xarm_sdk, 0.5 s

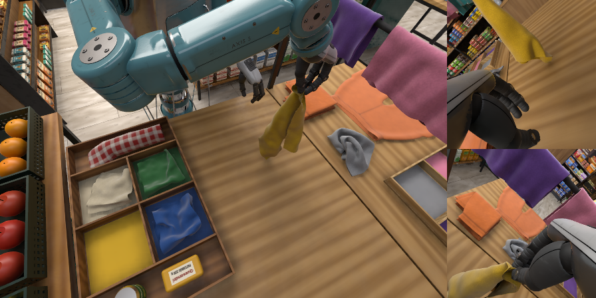R 567 -114 1065, 0 0 -100, 51 86 0, 0, tips 11 42 123, 17 53 125, 3 52 124. L 396 5 853, 8 -1 -100, -97 22 -9, 30, tips 15 -24 124, 21 -70 125, 4 -69 125. Base. Camera 599 -538 1379, -26 47 -85, 85 53 4
right.set_servo_cartesian([567.4, -113.5, 1064.9, -179.7, 0.0, 149.3])
right.set_gripper_position(0)
right.move_thumb(11.4, 42.4, 122.9)
right.move_index(17.1, 52.6, 124.5)
right.move_middle(3.0, 52.0, 124.3)
left.set_servo_cartesian([395.6, 4.8, 852.9, -175.1, 0.4, -102.6])
left.set_gripper_position(269)
left.move_thumb(15.1, -24.0, 124.1)
left.move_index(20.7, -69.5, 125.3)
left.move_middle(3.9, -69.3, 125.0)
base.move(0.0, 0.0, 0.0)

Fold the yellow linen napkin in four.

right.set_servo_cartesian([545.8, -119.9, 1031.8, -179.7, -0.1, 149.3])
right.set_gripper_position(1)
right.move_thumb(18.1, 63.9, 113.4)
right.move_index(19.4, 37.4, 117.6)
right.move_middle(4.3, 44.5, 120.7)
left.set_servo_cartesian([395.6, 4.8, 853.1, -175.1, 0.4, -102.6])
left.set_gripper_position(275)
left.move_thumb(14.9, -23.8, 124.1)
left.move_index(20.3, -69.6, 125.4)
left.move_middle(3.9, -69.1, 124.9)
base.move(0.1, 0.0, 0.0)
